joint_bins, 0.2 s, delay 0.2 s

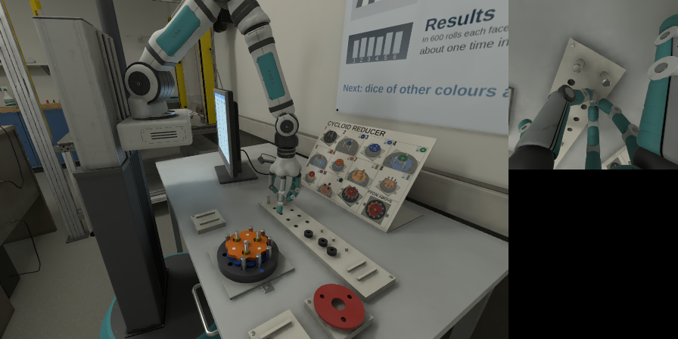R joints 24 41 120 0 19 -10, 453 -177 51, 0 0 -100, 97 -24 0, 16, tips 0 -15 147, 113 -37 129, 10 13 147, -10 14 147, -109 -35 133. Torso joints 671. Base. Camera 162 -835 436, 25 90 -37, 96 -28 -3

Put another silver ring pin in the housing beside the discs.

128 127 128 128 128 128 0 128 127 127 128 128 128 127 126 127 127 129 128 128 128 128 128 128 128 128
